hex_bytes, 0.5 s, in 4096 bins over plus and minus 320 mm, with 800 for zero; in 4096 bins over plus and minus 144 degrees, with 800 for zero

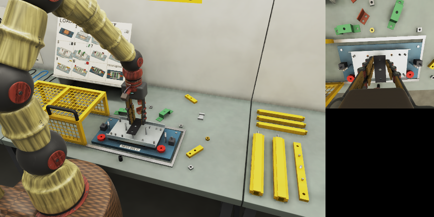R -122 692 857, 0 100 0, 95 0 -31, 39. Camera 1603, -1 60 80, 100 2 0

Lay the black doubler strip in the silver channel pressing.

7FE80484F800800800C3F
